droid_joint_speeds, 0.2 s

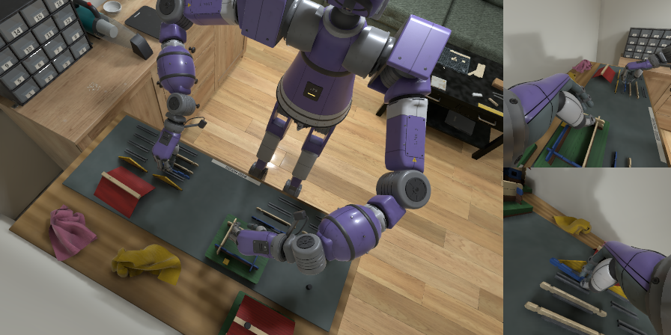R joints 21 75 -48 113 4 -34 79, 405 -327 53, 19 5 -98, 98 -2 19, 0, tips 15 39 124, 24 53 125, 7 53 126, -10 41 59. L joints 75 29 -72 67 113 -58 -21, 502 7 167, -42 -39 -82, -61 79 -6, 16, tips 15 -31 125, 24 -62 126, 6 -62 125, -10 -41 66. Torso joints 522. Base. Camera 739 54 970, -46 -13 -88, -45 89 11

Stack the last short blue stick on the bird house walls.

[0.26, 0.10, 0.05, 0.30, 0.94, -0.11, 0.06, 1.00, 0.000, 0.000, 0.000, 0.000, 0.000, 0.000, 0.000, 0.000, 0.000, 0.000, 0.005, -0.008, 0.04, 0.35, -0.14, 0.28, 0.35, 0.20, 0.98, 0.83, 0.000, 0.000, 0.000, 0.000, 0.000, 0.000, 0.000, 0.000, 0.000, 0.000, 0.000, 0.000, -0.003, 0.000, 0.000, 0.00]
